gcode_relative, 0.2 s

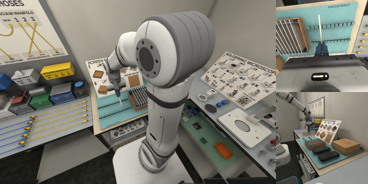R 436 79 144, 0 1 -100, 0 100 1, 2. Base. Head -23 46. Camera -3 119 612, 64 -27 -72, -39 -92 0

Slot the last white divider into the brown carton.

G91 G1 X0.7 Y-45.3 Z0.0 A0.0 B0.0 C0.0 S0.0
